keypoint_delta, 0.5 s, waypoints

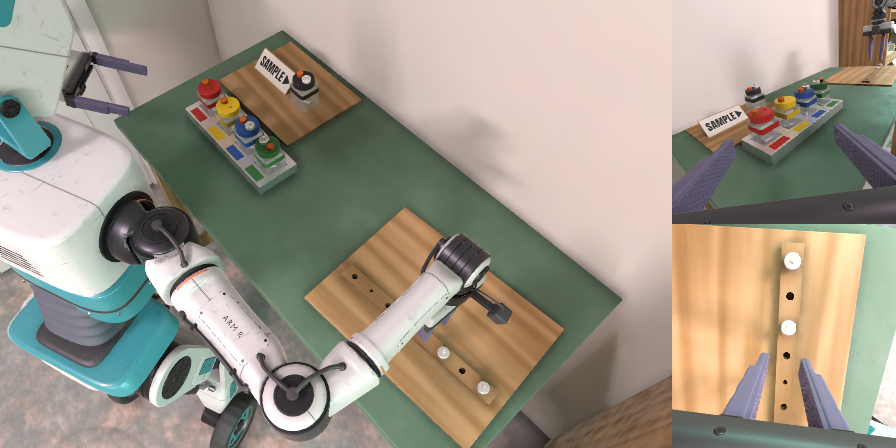R 179 913 357, -1 100 1, -77 0 -64, 39. L -489 878 940, 97 21 -10, -10 0 -100, 128. Base. Camera 996, 0 84 54, 100 0 0

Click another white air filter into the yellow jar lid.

R525533467499500496506501501 L500500500 B500500500
